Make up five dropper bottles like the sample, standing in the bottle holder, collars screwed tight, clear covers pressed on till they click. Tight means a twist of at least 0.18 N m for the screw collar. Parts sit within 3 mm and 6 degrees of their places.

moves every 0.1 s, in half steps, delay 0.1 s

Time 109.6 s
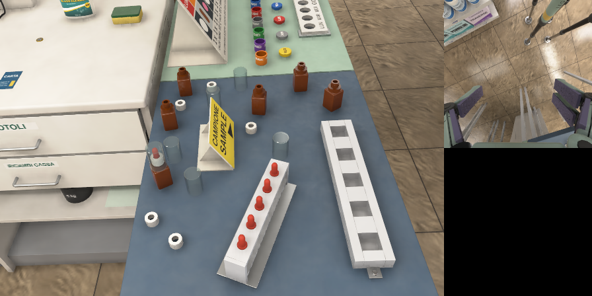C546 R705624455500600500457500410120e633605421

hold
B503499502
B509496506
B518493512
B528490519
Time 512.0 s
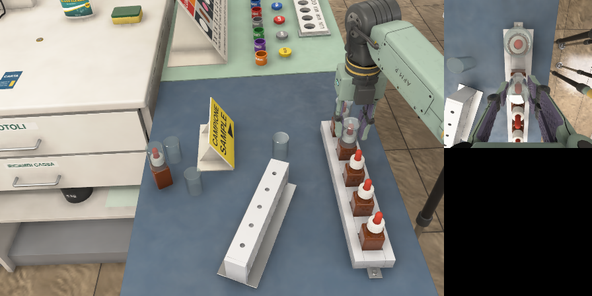C546 R557650407500600500600500498035e592610326

R499512498
hold
R500514500
hold
hold
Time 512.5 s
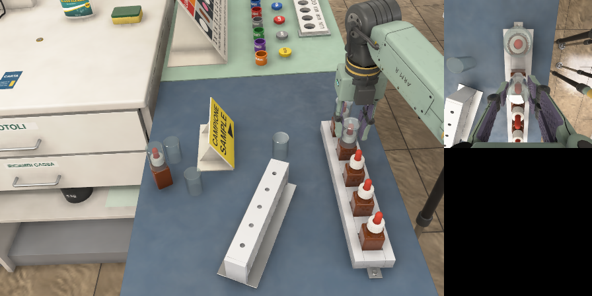C546 R557650407500600500600500499035e592610326

R499510498
R500508500
R500502500
R500496500
R500492500
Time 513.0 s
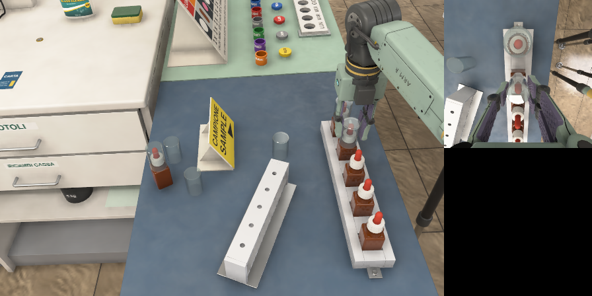C546 R557650407500600500600500498035e592610326

R502490499
hold
hold
hold
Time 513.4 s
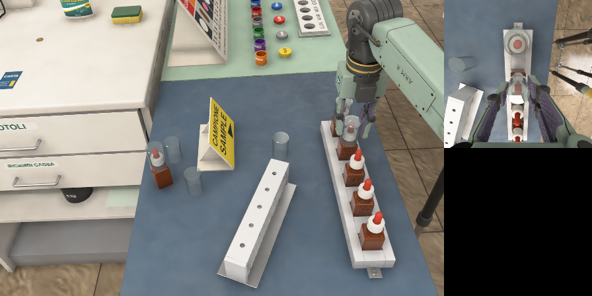C546 R557649406500600500600500498035e592609326

hold
R498502501
R498506501
R498506501
R498506501
hold
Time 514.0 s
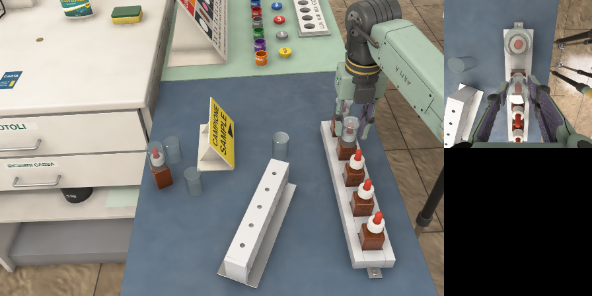C546 R557650407500600500600500498035e591610326

hold
hold
R500502500500500500516
hold
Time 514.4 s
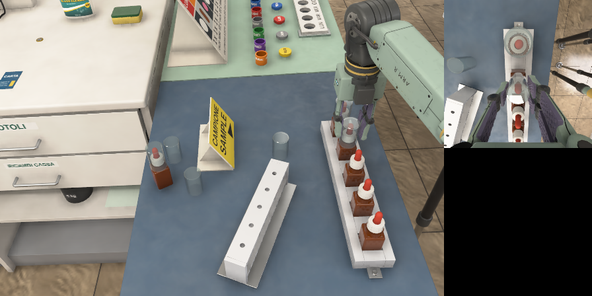C546 R557650407500600499600500498035e591610326

hold
hold
hold
hold
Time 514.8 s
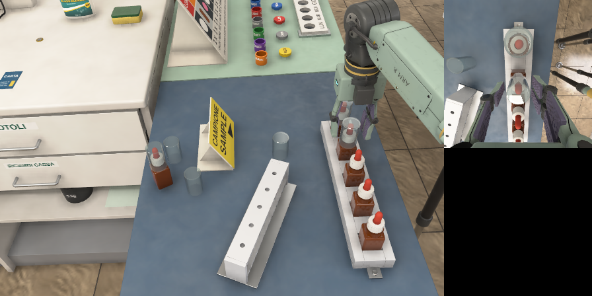C546 R557650407500600499600500498051e591610326

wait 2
R501486502
R500468500
R501450497
R496442500
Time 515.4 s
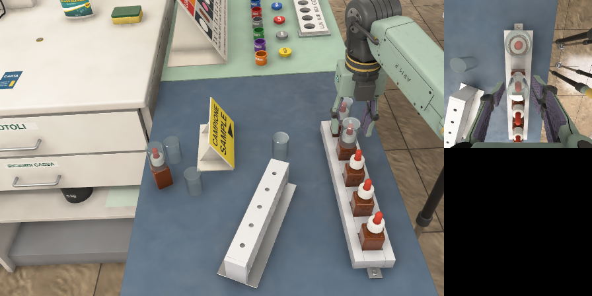C546 R557648407500600500600500498051e591608326

R472454507500498500500
R446474517
R428492522
R420502524
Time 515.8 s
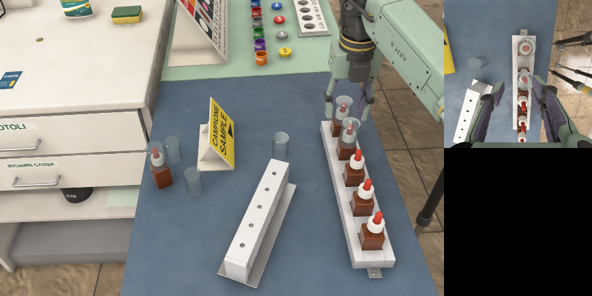C546 R551637408500600500600500499051e587603330

R419514522e451490528
R419524522
R425534519
R432542516
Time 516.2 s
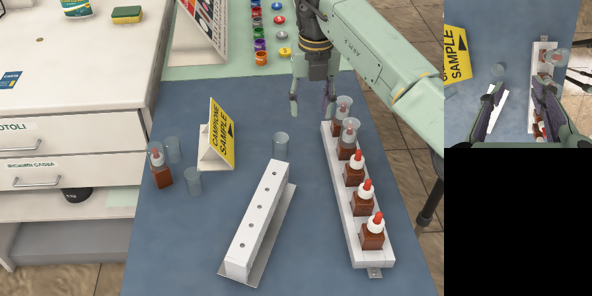C546 R534640413501600499600499499051e576601336

R445552511
R461556508
R480548505
R493538504
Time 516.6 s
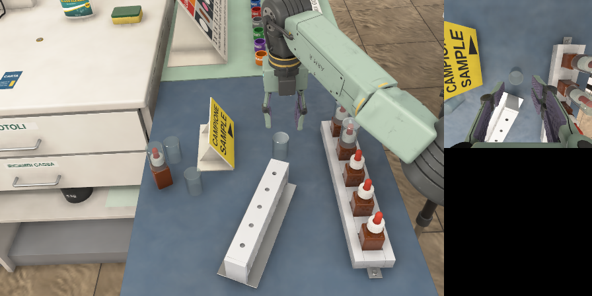C546 R522650415501600499600499499051e568605340

R500520500
hold
R500500500
hold
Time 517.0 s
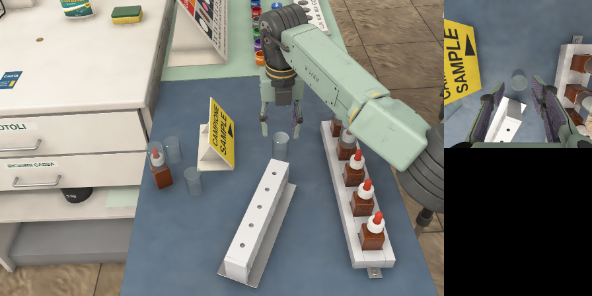C546 R521655415500600499600500499051e567607339

R500502500
R500506500
R502514499
R502522499
R500528500
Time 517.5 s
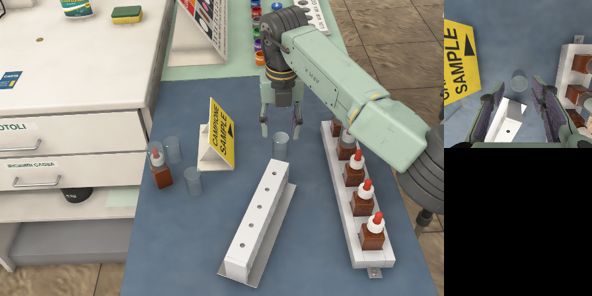C546 R521656415500600499600500499051e567608339

R500532500
R503532501
R503526501
R502518499
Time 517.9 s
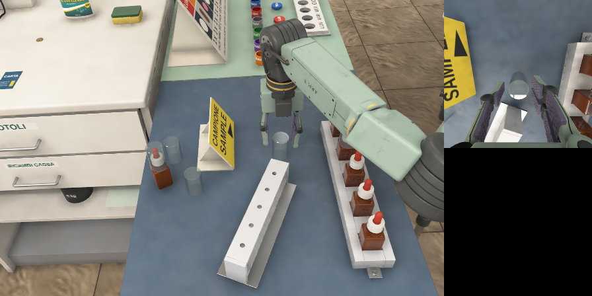C546 R521662415500600499600500499051e567611338

R502508499
R500504500
hold
R500500500500500500477
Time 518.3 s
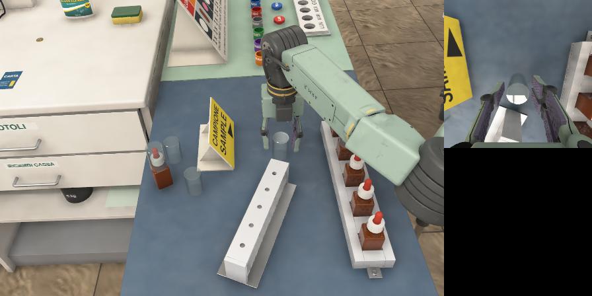C546 R522666415500600500600500499051e566612338

hold
hold
hold
hold
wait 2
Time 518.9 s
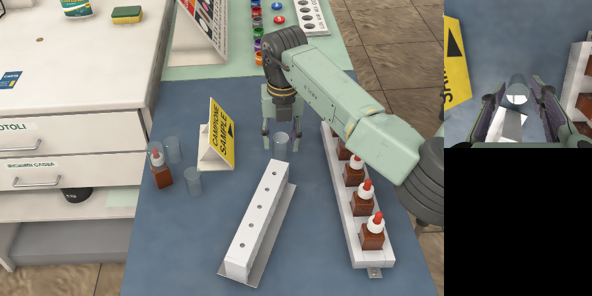C546 R522666415500600500600500499045e567612338

hold
hold
hold
R500500500500500500490
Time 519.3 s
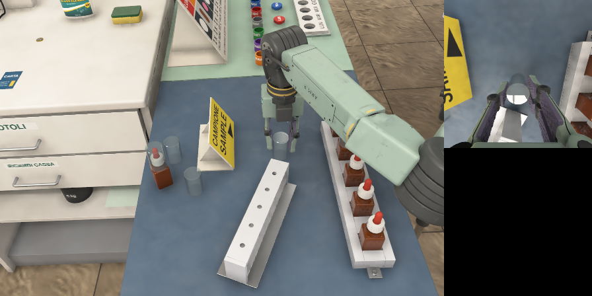C546 R522666415500600500600500499036e567612338

hold
hold
hold
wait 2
R499484498
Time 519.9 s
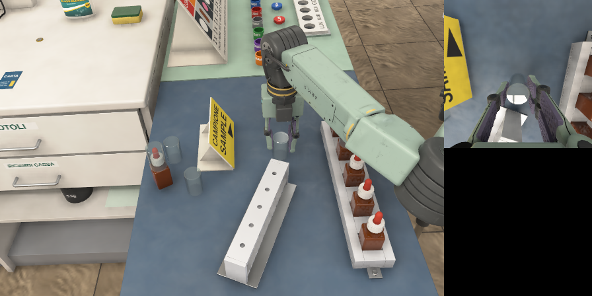C546 R522666415500600500600500499035e567612338

R501466497
R501448497
R500434500
R505422497
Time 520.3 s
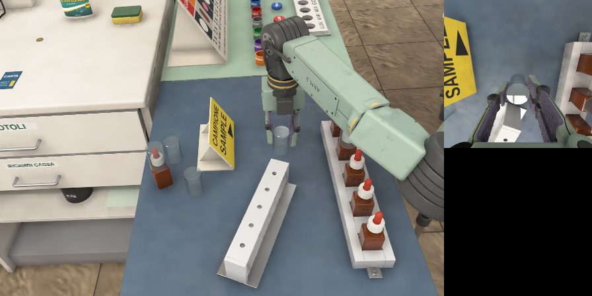C546 R522659415499600500600501499035e568609338

R514414493
R527414482
R539424470
R549438460
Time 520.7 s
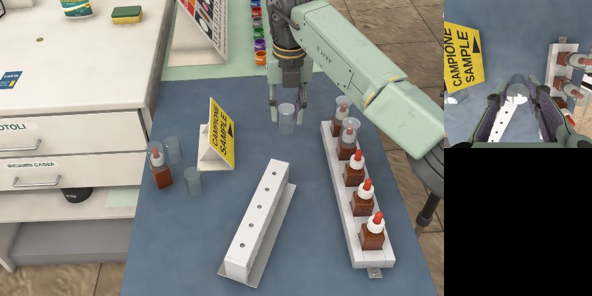C546 R524643414499600500600501499035e571602339

R559450453
R564472449
R567488445
R571500441e588512461
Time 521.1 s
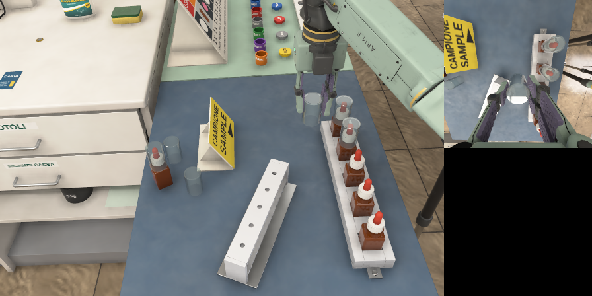C546 R537630404499600500600501499035e584601333

R571506441499502498500e604506467
R566508448e599508474
R556512455e594502483
R535520472e566502490
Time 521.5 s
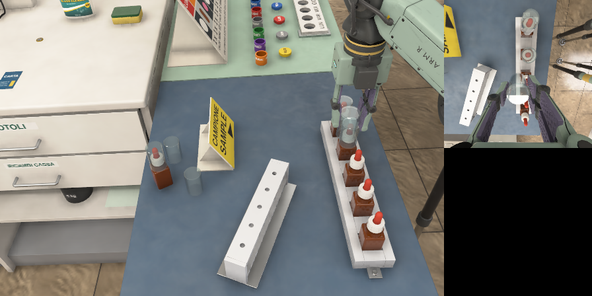C546 R552630392498600500600502498035e604603325

R515526486
R503520496
hold
R500500500
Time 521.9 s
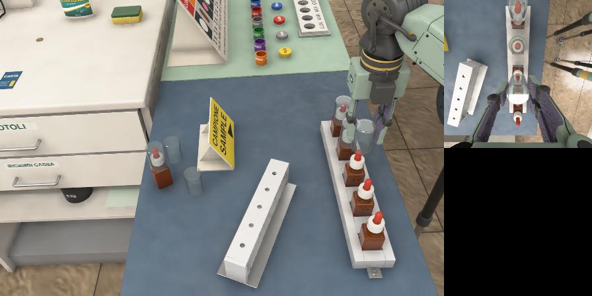C546 R557634388500600499600500498035e613605324

hold
hold
R500504500
R500510500
R500516500
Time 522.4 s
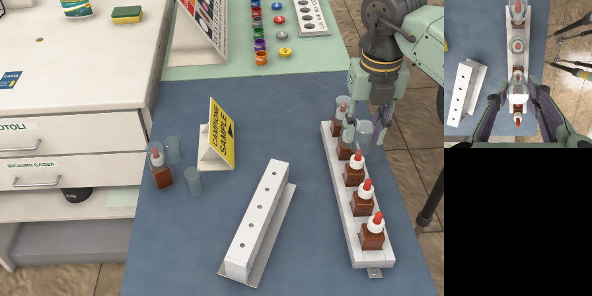C546 R557635388499600499600501498035e613605324

R500518500
R500522500
R500524500
R499526503
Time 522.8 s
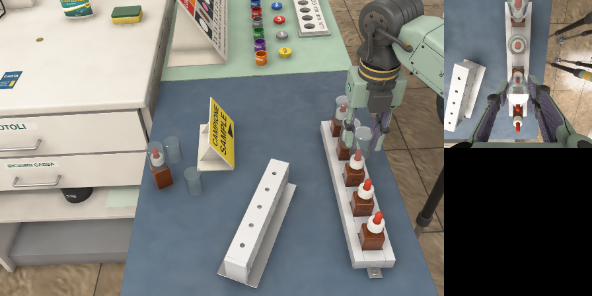C546 R557640388500600499600500498035e613607323

R501524502
R500522500
R499520498
R499516498
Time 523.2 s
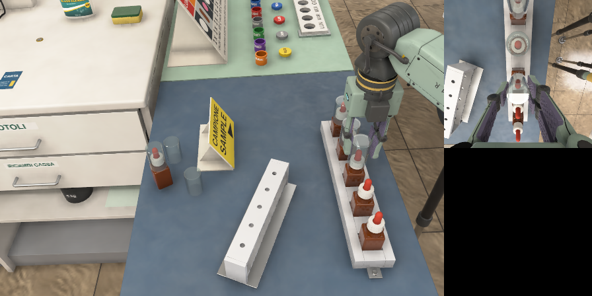C546 R557645388500600499600500498035e613610322

R500510500
R500506500
hold
hold
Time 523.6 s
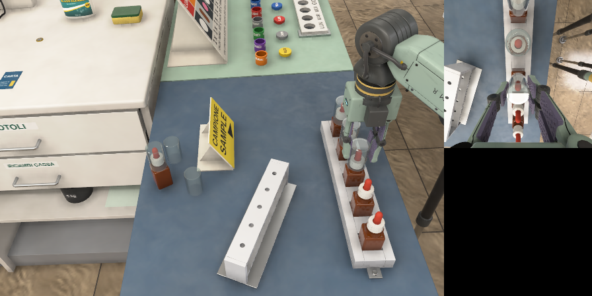C546 R557647388500600499600500498035e613611322

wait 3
R500502500
R500504500
R503504501
R503504501
R500504500
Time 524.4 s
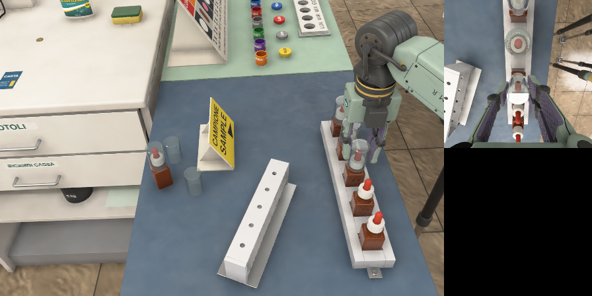C546 R557648388499600500600501498035e613611321

hold
hold
hold
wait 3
R503502501
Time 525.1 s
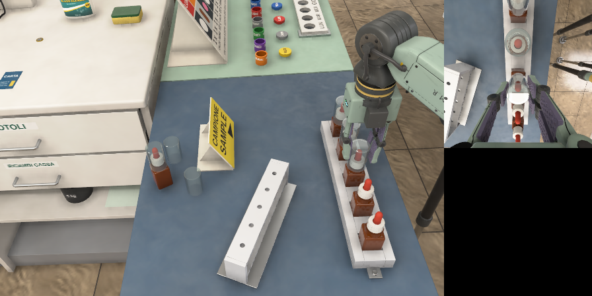C546 R557648388499600500600501498035e613611321

hold
R504502503
hold
R503500501
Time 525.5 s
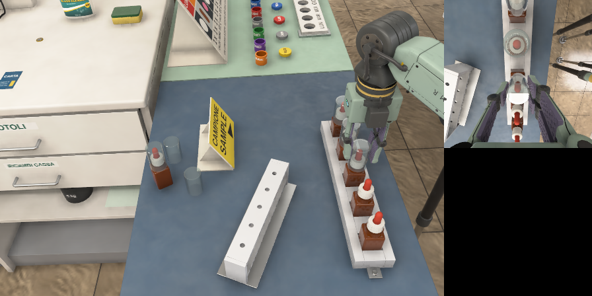C546 R557648388499600499600501498035e613611321

hold
hold
hold
R500502500
R500504500
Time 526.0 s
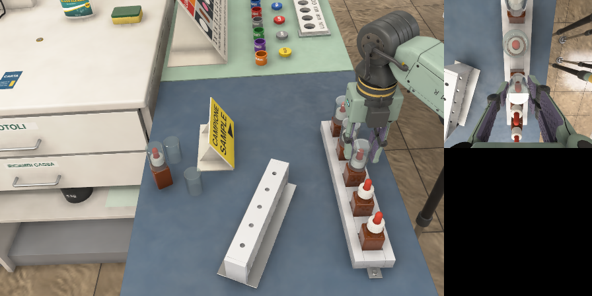C546 R558648388499600499600500498035e613611321

R500504500
R500506500
R500508500
R497508499
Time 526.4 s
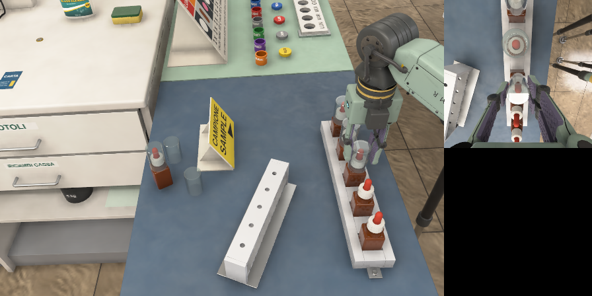C546 R558649388499600499600501498035e613612321

R496506497
R499506498
R500508500
R500510500
R500514500e504500500
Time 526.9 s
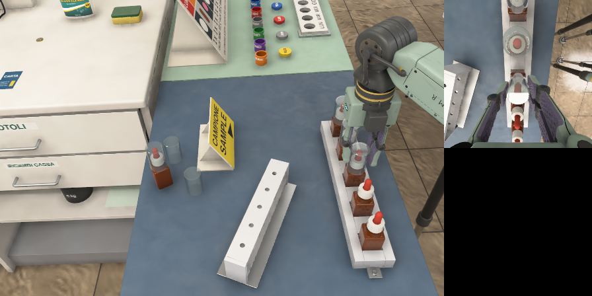C546 R557650388499600500600501498035e613613321

R502516499
hold
R500518500
hold
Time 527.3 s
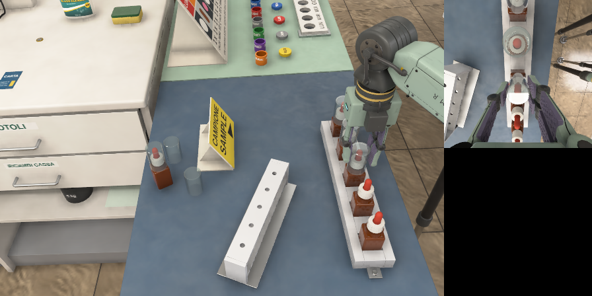C546 R557650388499600500600501498035e614612321

hold
R500516500
R500512500
R500506500
R500500500
R500496500
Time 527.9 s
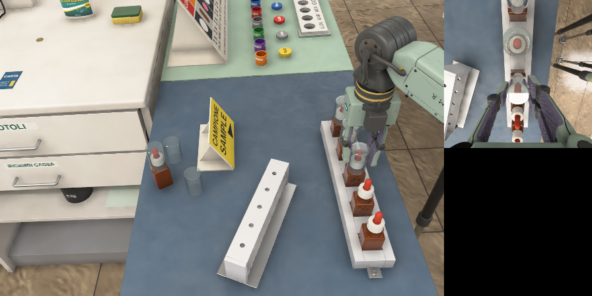C546 R557650388500600499600500498035e613612321

R500492500
hold
hold
hold
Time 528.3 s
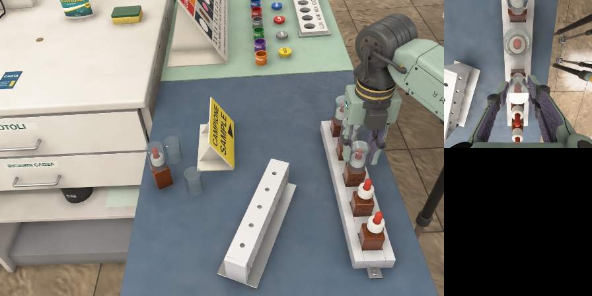C546 R557649388500600499600500498035e613612321

R500502500
R501504502
R500506500
R500506500
R500504500
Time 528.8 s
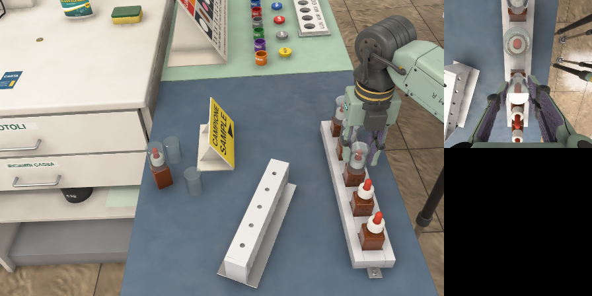C546 R557650388500600499600500498035e613612321

R499504498
hold
hold
R500504500500500500516
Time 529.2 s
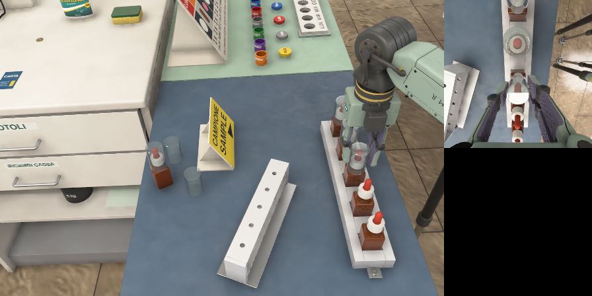C546 R557650388500600500600500498035e613612321

hold
hold
hold
hold
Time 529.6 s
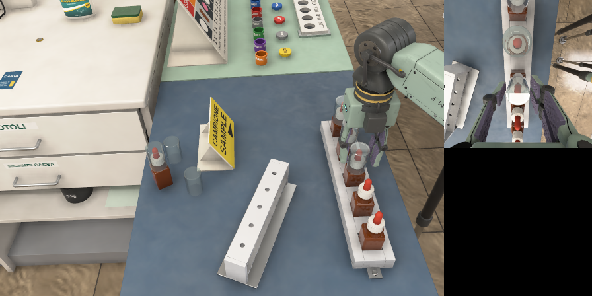C546 R557651388500600500600500498050e613612321

hold
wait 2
R500484500
R500464500
R498444501
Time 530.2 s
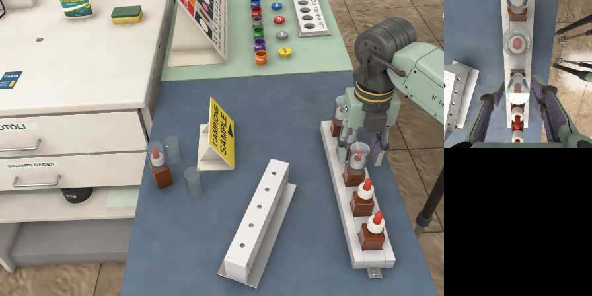C546 R557649388500600500600500498052e613612321

R493438504500498500500
R461456515
R427480525e434460524
R412494530e425464528
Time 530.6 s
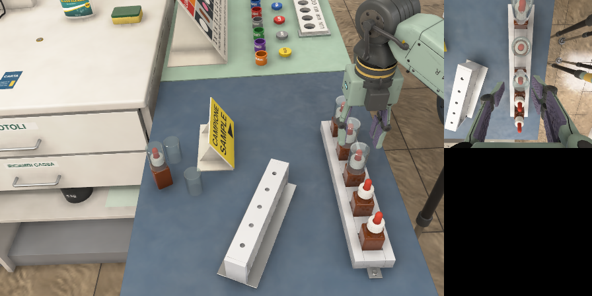C546 R554638389499600500600501499052e609605324

R412498530
R409500529
R408500525
R410502526
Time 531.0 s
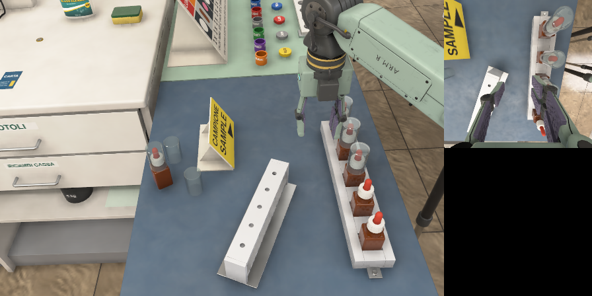C546 R534637395500600500600500499051e592599330

R415502526
R411500528
R408500530
R406502531
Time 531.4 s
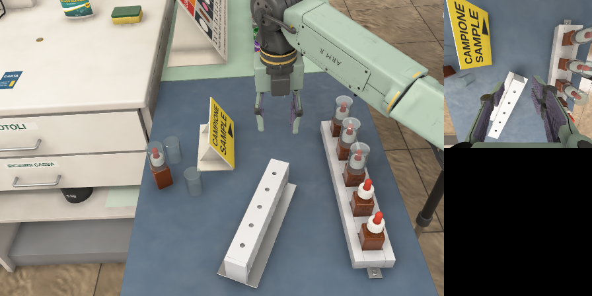C546 R515636401501600500600499499052e576597339

R406502531
R409502532
R409502532
R409502529
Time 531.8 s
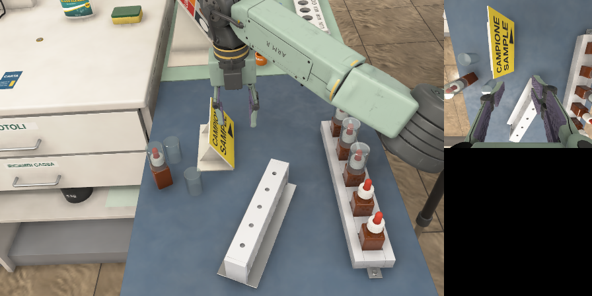C546 R497636407501600500600499499052e561597350

R409502524
R408502521
R408508521
R414524520
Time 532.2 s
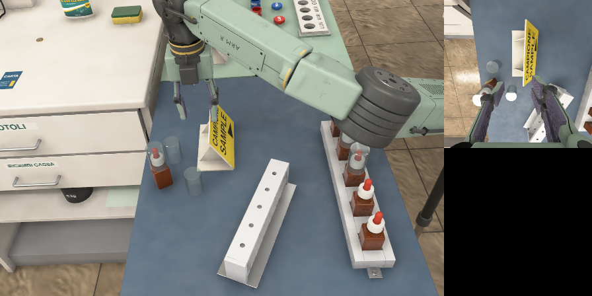C546 R475636413501600500600499499052e547600365

R426544521
R449562514
R470570508
R488560503
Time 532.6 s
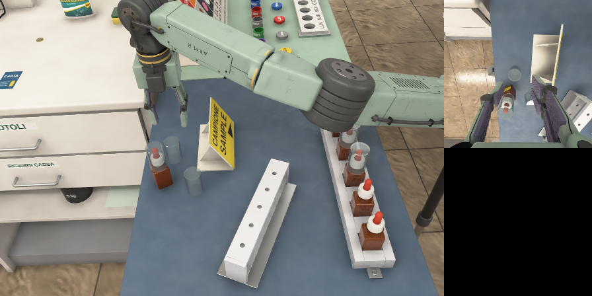C546 R461643417501600500600499499052e538606379

R497542504
R501520502
hold
hold
